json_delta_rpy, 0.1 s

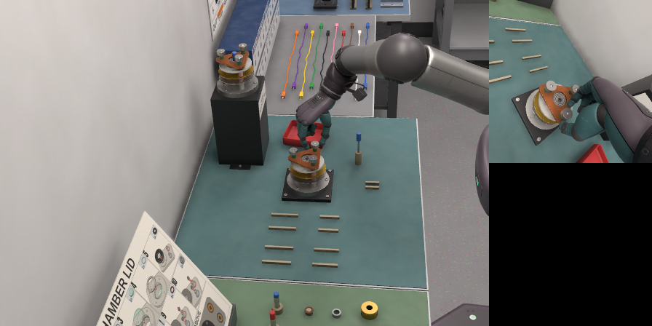R 557 -86 124, 0 0 -100, 82 57 0, 17, tips 15 24 125, 15 69 126, 6 43 74, -10 40 66, -21 39 59. Base. Camera 308 1378 1180, 23 -77 -60, -97 -23 -8

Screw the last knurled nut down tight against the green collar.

{"arm": {"position": {"x": 0.0, "y": 0.2, "z": 4.2}, "rotation": {"roll": 0.0, "pitch": 0.0, "yaw": 2.1}, "grip": 0.22}}
